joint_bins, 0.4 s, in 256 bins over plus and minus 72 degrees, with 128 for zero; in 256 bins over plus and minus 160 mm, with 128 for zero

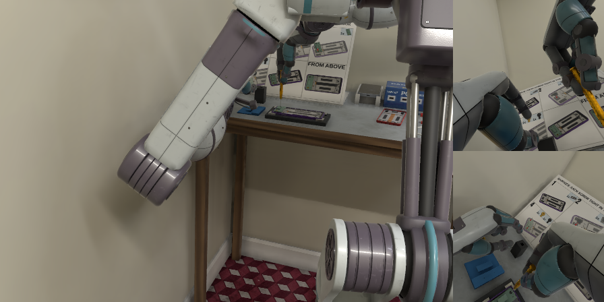R joints 113 11 -103 107 -139 68 -91, 636 248 934, 5 10 -99, 92 37 9, 0, tips 22 49 153, 25 66 154, 9 56 79. L joints 15 33 1 108 21 10 26, 707 349 905, 88 -31 -36, -41 -10 -91, 12, tips 22 -35 154, 23 -82 155, 9 -54 92. Torso joints 461. Base. Camera -817 214 1254, 92 13 -37, 15 -99 3

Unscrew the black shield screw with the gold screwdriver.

130 132 126 126 135 107 105 0 128 128 128 128 128 128 128 128 128 128 128 128 128 128 128 128 27 128 128 128 128 128 128 128 128 128 128 128 128 128
